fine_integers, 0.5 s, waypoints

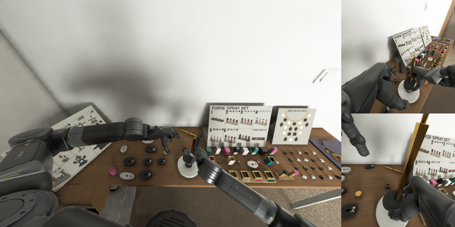R 409 -3 880, 12 43 -90, 97 -25 1, 41, tips 16 9 125, 15 85 125, 6 45 63, -10 43 55, -22 42 50. L 374 86 1016, -13 -53 -84, -97 24 0, 54, tips 15 0 124, 15 -93 125, 6 -44 74, -10 -41 66, -21 -39 60. Base. Head 15 42. Camera 71 23 1494, 72 19 -66, 26 -97 0
40894,-306,87969,-22291,-17267,-5228,4078,1570,889,12458,1467,8465,12538,642,4469,6293,-1017,4342,5547,-2197,4166,5041,37398,8585,101551,16244,-20852,4858,5353,1474,1,12448,1523,-9346,12527,634,-4357,7408,-972,-4052,6572,-2144,-3866,5994,0,0,0,2639,7243

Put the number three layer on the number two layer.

40656,-1170,88735,-22324,-17250,-5161,4457,1618,574,12461,1511,8790,12535,644,4473,6288,-1030,4370,5524,-2157,4166,5043,40163,16342,97421,16907,-20448,4950,4280,1489,-719,12448,1528,-8537,12527,636,-4358,7418,-974,-4055,6571,-2123,-3858,5996,10,20,-5,2662,7244
